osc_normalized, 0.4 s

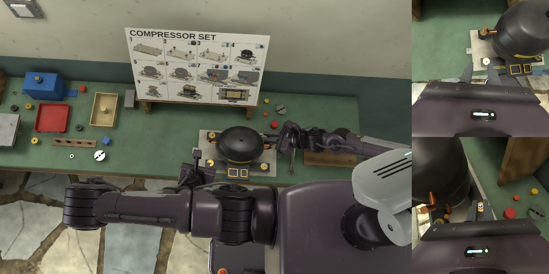R 431 72 59, 25 70 -67, 94 -33 0, 12. L 292 305 130, 56 -10 -82, -17 -98 0, 32. Base. Camera -15 275 1339, 32 2 -95, 5 -100 0

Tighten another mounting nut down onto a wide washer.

[0.001, 0.002, 0.001, 0.000, 0.000, 0.000, 0.58, 0.000, 0.000, 0.000, 0.000, 0.000, 0.000, 0.41, 0.000, 0.000, 0.000]
